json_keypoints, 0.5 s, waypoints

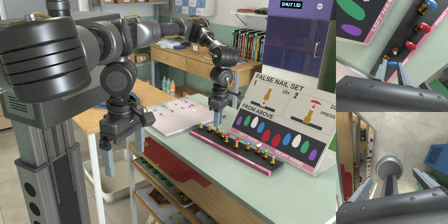R 362 -136 1097, 0 0 -100, 0 -100 0, 110. L 379 484 935, 0 0 -100, -2 -100 0, 28. Base. Camera 754 -617 1489, -45 80 -40, 87 49 -1
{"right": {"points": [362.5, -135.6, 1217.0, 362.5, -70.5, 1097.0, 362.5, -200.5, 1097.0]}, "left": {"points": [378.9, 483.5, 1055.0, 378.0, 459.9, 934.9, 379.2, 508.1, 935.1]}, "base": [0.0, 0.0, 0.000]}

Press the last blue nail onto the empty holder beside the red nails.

{"right": {"points": [361.9, -135.4, 1217.2, 361.9, -70.4, 1097.3, 361.9, -200.4, 1097.2]}, "left": {"points": [405.1, 479.6, 1050.7, 397.3, 460.4, 930.6, 412.9, 499.7, 930.8]}, "base": [0.2, 0.0, 0.000]}
